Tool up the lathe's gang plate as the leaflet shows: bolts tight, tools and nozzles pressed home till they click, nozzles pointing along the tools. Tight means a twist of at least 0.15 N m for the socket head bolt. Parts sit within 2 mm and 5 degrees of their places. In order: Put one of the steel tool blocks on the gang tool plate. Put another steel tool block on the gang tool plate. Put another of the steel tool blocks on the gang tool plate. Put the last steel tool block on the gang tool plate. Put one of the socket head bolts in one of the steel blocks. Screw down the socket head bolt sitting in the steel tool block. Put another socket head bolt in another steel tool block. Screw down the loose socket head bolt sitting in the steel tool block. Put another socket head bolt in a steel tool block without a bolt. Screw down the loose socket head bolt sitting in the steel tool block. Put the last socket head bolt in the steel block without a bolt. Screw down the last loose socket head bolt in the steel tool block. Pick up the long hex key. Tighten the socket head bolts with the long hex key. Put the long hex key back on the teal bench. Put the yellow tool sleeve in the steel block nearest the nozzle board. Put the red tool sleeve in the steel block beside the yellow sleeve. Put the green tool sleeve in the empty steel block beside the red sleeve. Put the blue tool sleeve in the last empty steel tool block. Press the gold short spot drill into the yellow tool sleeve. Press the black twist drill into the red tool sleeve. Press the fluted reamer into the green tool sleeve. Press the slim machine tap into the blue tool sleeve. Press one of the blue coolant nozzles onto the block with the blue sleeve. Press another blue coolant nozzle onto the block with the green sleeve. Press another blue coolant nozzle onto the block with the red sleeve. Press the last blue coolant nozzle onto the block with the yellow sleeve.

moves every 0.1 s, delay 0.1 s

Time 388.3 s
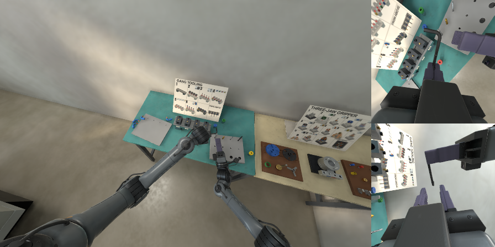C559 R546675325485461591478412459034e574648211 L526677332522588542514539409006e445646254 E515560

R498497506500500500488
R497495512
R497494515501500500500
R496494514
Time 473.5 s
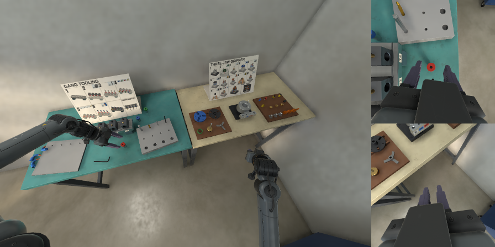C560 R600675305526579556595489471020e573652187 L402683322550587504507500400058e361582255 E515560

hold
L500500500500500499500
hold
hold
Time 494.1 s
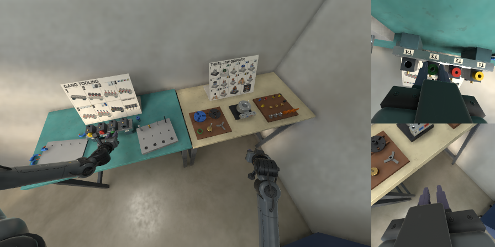C560 R600675305526579556595489471020e573652187 L386683338478550584403500475027e362586255 E515560

L498499505
L498500506
L498500506
L499499505
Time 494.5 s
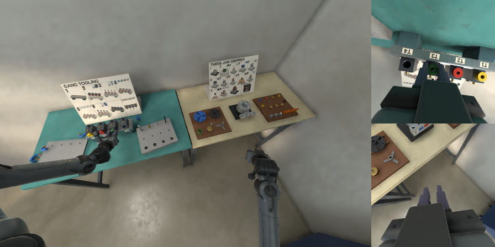C560 R600675305526579556595489471020e573652187 L385683341478550584403500475027e362586255 E515560

L499499505
L498500506
L498500506
L499499505
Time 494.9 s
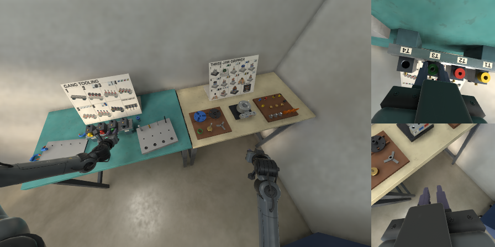C560 R600675305526579556595489471020e573652187 L385683343478550584403500475027e362586256 E515560

hold
L499499502500500500500
hold
hold
L500499501
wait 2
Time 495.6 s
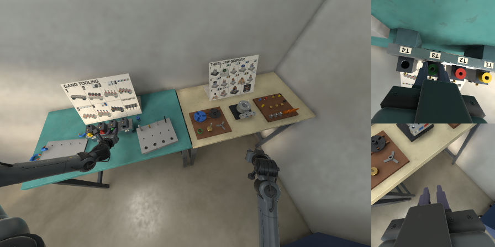C560 R600675305526579556595489471020e573652187 L385683344478551584403500475027e362586256 E515560

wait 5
L500500500500500500515
hold
hold
hold
hold
L500500500
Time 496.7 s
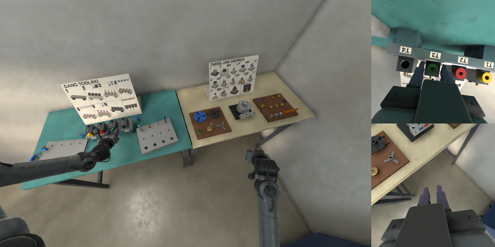C560 R600675305526579556595489471020e573652187 L385683344478551584403500475042e362586256 E515560

L501499498
L503493489
L506488481501498497516
L510488485503491487500
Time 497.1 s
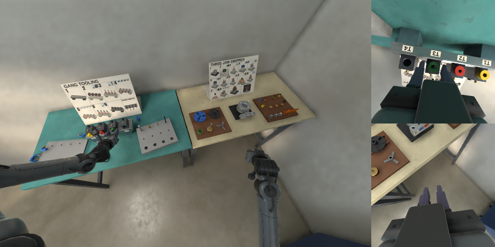C560 R600675305526579556595489471020e573652187 L386681341478551584403501474042e361585255 E515560

L514492493504484478500
L515495500505481475500
L514496503505480474500
L513497505505480474500
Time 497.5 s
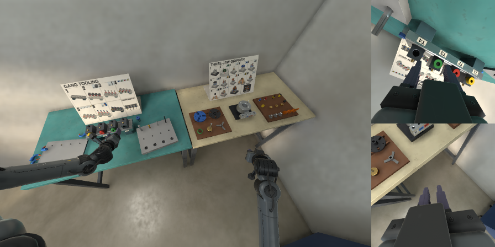C560 R600675305526579556595489471020e573652187 L392678338475553581418533454058e361584253 E515560

L512497506505480474500
L512498507505481476500
L510498508505483479500
L508498507505485482500
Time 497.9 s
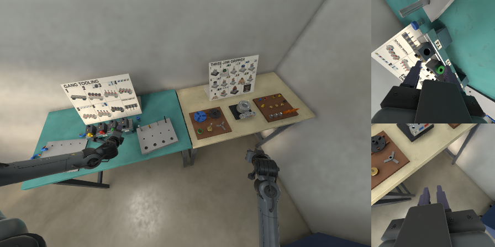C560 R600675305526579556595489471020e573652187 L397677341472556578453563438058e362584255 E515560

L506498507504486483500
L508498509505484481500
L509497511506480478500
L510497512507479477500
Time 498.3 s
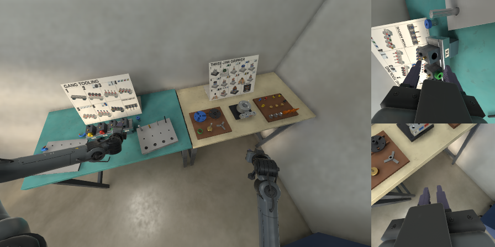C560 R600675305526579556595489471020e573652187 L400676345470558575489576436058e363586257 E515560

L509498512507480478500
L507499509505484482500
L506498508504486485500e505504507
L506498510506483483500e507506509
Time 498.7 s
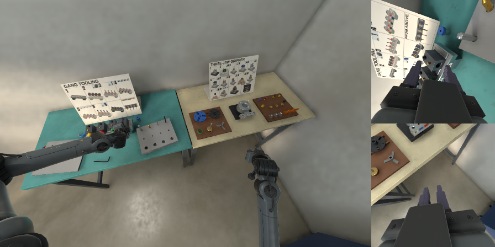C560 R600675305526579556595489471020e573652187 L404675349468561572529579446058e366589260 E515560

L508497514507479479500
L509497515508478477500
L508497514508478479500
L506498511506482483500
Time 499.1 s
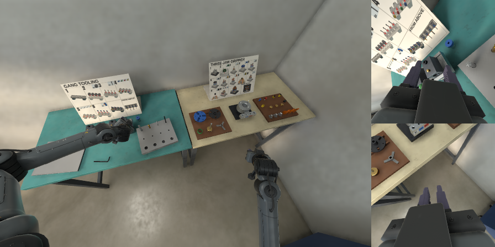C560 R600675305526579556595489471020e573652187 L407673355465564569566569470058e369593264 E515560

L506499510505485486500
L506498513506483485500
L506498516508479482500
L506497519509477480500
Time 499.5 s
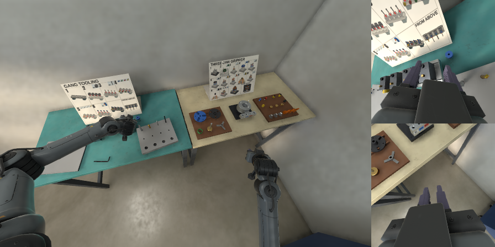C560 R600675305526579556595489471020e573652187 L410673361463566565586551497058e374600267 E515560

L506497521509476479500
L506497523510475480500
L506499523510476481500e522517510
L505505521509478482500e521513510
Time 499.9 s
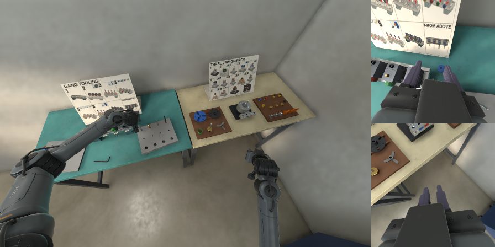C560 R600675305526579556595489471020e573652187 L413672370460569561591520537058e382609270 E515560

L503511518507482485500
L502515510504491492500
L501515503
L500510499
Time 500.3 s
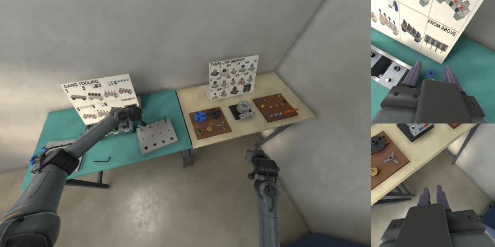C560 R600675305526579556595489471020e573652187 L414677377460571558583500556058e390615273 E515560

L500505499
L500502500500500500500
hold
L500501500
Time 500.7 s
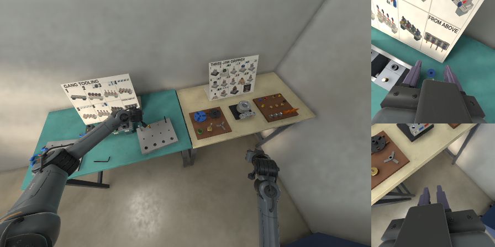C560 R600675305526579556595489471020e573652187 L414679377460571558583500556058e390615273 E515560

hold
hold
L500501500500500500486
L500507500
L500514501
